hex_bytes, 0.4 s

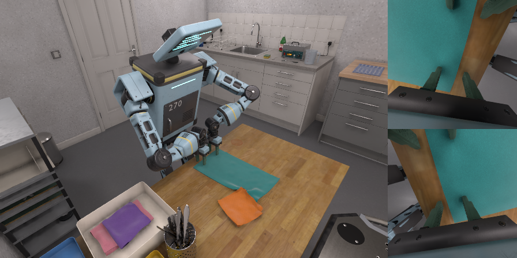R 7 884 997, 5 100 -4, 72 -6 -69, 46. L 91 885 1090, 5 100 -4, -72 6 69, 51. Base. Camera 1651, -2 54 84, 100 4 0

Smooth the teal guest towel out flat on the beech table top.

7FB81C8357D87F87FEB078017DB8328338097FDA54800800800
